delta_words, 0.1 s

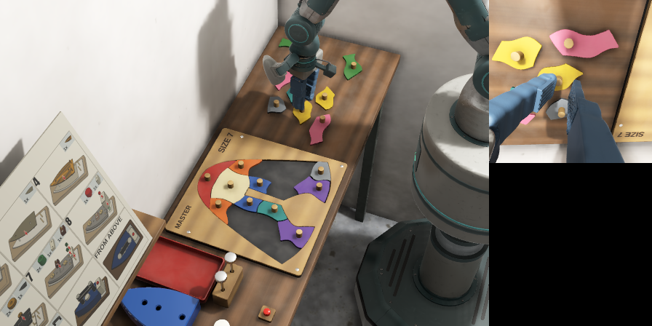R 83 1282 1221, -3 100 -5, -61 -6 -79, 22. Camera 1336, -4 78 63, 100 5 0

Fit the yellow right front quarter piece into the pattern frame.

R right 3 down 7 away 8 tipaway 1 cw 1
